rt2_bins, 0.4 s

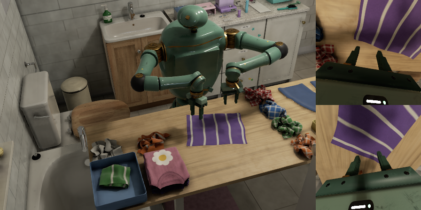R 463 -112 102, 13 -4 -99, 90 43 10, 50. L 409 109 97, 0 0 -100, -17 -99 0, 50. Base. Camera 1736 -584 1243, -77 16 -62, 26 96 -7

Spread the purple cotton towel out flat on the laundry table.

0 163 142 128 131 138 183 139 122 106 126 136 126 119 139 128 128 128
